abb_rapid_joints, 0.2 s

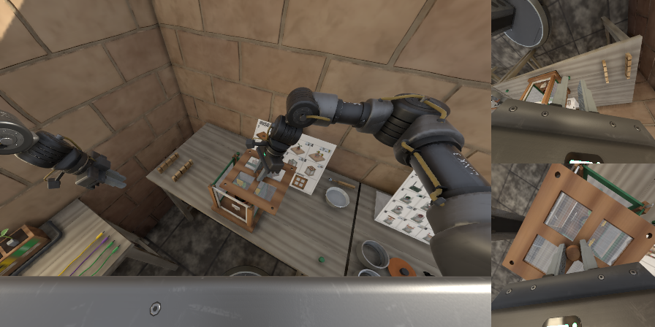R joints 85 21 -90 103 -71 4 66, 474 -49 319, -10 33 -94, 96 27 -1, 27. L joints 109 76 -119 112 -62 9 -119, 434 444 330, 13 -29 -95, 91 42 0, 20. Torso joints 941. Base. Head 0 52. Camera 126 0 830, 62 0 -79, 0 -100 0
T_ROB_R: MoveAbsJ [85.0,21.1,-90.1,102.7,-71.1,3.6,65.9], vmax, fine, tool0;
T_ROB_R: g_MoveTo 26.8;
T_ROB_L: MoveAbsJ [108.9,76.2,-119.4,112.2,-62.1,9.2,-118.8], vmax, fine, tool0;
T_ROB_L: g_MoveTo 20.3;
Set_torso [941.0];
Set_base [0.0,0.0,0.0];
Set_head [0.0,51.9];

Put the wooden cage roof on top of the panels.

T_ROB_R: MoveAbsJ [84.2,13.7,-91.2,91.6,-69.9,3.8,62.1], vmax, fine, tool0;
T_ROB_R: g_MoveTo 12.9;
T_ROB_L: MoveAbsJ [108.9,76.2,-119.4,112.3,-62.1,9.2,-118.7], vmax, fine, tool0;
Set_base [-0.3,0.0,0.0];
